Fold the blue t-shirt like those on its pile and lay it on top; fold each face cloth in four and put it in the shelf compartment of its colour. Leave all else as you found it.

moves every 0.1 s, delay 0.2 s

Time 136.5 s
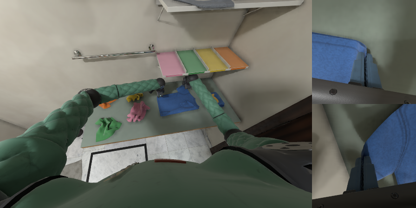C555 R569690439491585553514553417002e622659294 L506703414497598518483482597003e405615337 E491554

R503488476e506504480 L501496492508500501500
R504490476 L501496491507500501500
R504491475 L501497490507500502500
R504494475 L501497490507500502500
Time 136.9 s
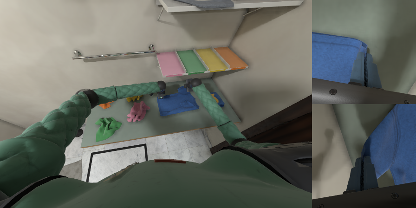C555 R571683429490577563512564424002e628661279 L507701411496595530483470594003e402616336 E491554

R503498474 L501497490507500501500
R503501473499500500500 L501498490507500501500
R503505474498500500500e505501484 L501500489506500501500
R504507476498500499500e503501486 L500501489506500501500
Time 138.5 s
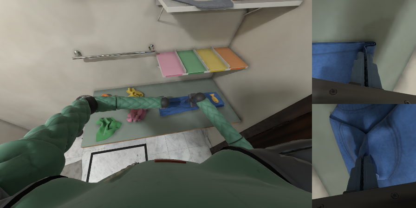C555 R576701398492586550514551415002e637660257 L509706399489579560486439578003e400623331 E491554

L499498499
R499498499
R499498498
R500499495 L499499497
R501501491 L499499494
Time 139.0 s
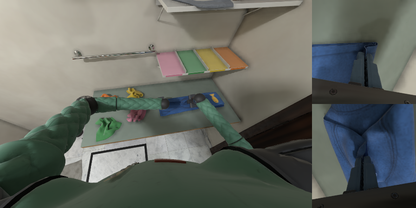C555 R576703397492587549514550414002e637660257 L509707398490579561486438577003e400623331 E491554

R502502489 L500499493
R502501488 L500499493e503499502
R502501488 L500499493
R502501489 L500499494
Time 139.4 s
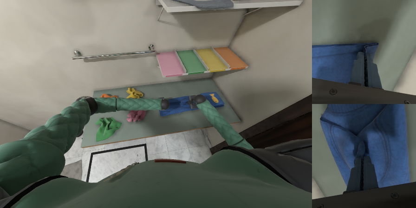C555 R577704394492587549514550414002e639660253 L510707396490579561486438577003e400624331 E491554

hold
R500499497
hold
hold
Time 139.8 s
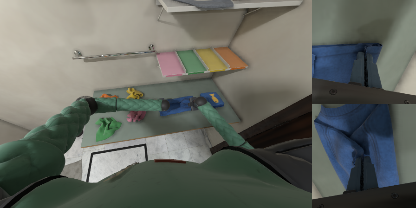C555 R578704391492587549514550414002e640659251 L510707395490579561486438577003e400624331 E491554

L500498499
hold
L500498499
L500498499
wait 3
R500499496
R500499493
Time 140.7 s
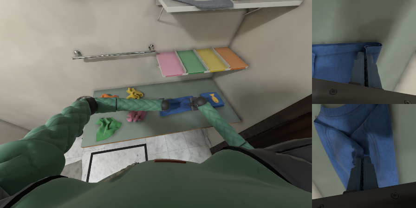C555 R578704391492587549514550414002e640659251 L510707395490579561486438577003e400624331 E491554

R500499492
R500500492
hold
hold
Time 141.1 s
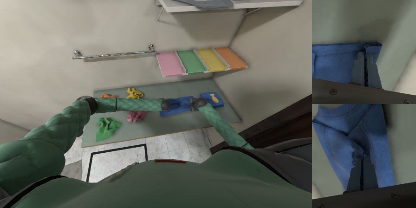C555 R578705388492587549514550414002e641659249 L510707395490579561486438577003e400624331 E491554

hold
R499498499500500500518 L499499500500500500514
hold
L500498499
L500498498501500500497
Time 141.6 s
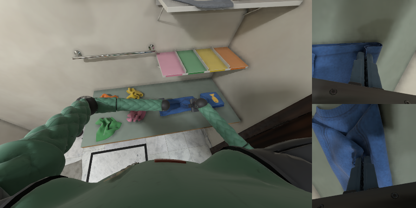C555 R578705388492587549514550414018e641659248 L510707395490579561486438578013e400624331 E491554

hold
L499499499500500500503
hold
hold
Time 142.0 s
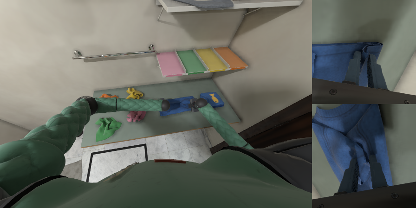C555 R578705388492587549514550414020e641659248 L510707395490578561486438577014e400624331 E491554

hold
hold
hold
hold
L499498499
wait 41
L499499499
hold
hold
hold
R500495491499500499500e500500500 L500494492498500500500
R501491483497500499500e503498496 L502490485495501499500
